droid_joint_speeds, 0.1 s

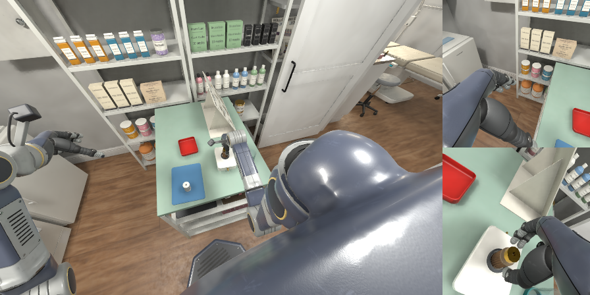R joints 30 9 -9 95 -2 -67 6, 483 -363 110, 0 1 -100, 90 -44 -1, 42, tips 15 18 125, 24 75 126, 7 76 125, -10 40 66, -21 39 59. L joints 21 48 -30 108 26 -95 59, 559 113 411, 24 -54 -81, -93 -35 -4, 96, tips 15 12 123, 21 -106 124, 4 -106 125, -13 -107 122, -28 -104 102. Torso joints 765. Base. Head -36 52. Camera 94 -45 760, 50 -37 -79, -59 -81 0

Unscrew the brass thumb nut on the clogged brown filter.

[-0.82, 0.28, 0.20, -0.32, -1.36, -0.77, 2.46, 0.56, 0.000, 0.000, 0.000, 0.000, 0.000, 0.000, 0.000, 0.000, 0.000, 0.000, 0.000, 0.000, 0.000, 0.000, 0.000, 0.00, -0.01, 0.00, 0.00, 0.00, 0.01, 0.00, 0.00, 0.000, 0.000, 0.000, 0.000, 0.000, 0.000, 0.000, 0.000, 0.000, 0.000, 0.000, 0.000, 0.000, 0.000, 0.000, 0.003, 0.000, 0.000, 0.00, 0.00, 0.00]
